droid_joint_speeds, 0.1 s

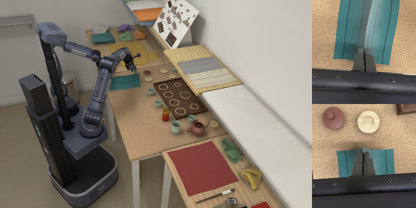R joints -36 47 -12 67 -33 64 66, 604 -33 874, 37 -19 -91, -47 -88 0, 2. L joints -21 12 8 114 -29 42 16, 429 70 874, 37 -19 -91, -47 -89 0, 2. Torso joints 333. Base. Camera -546 -1242 1993, 57 49 -65, 67 -74 3

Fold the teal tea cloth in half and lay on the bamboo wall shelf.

[0.00, -0.01, 0.00, 0.01, 0.00, 0.00, 0.00, 1.00, 0.03, -0.01, 0.03, 0.02, -0.01, -0.01, 0.01, 1.00, 0.087, 0.000, 0.000, 0.00]
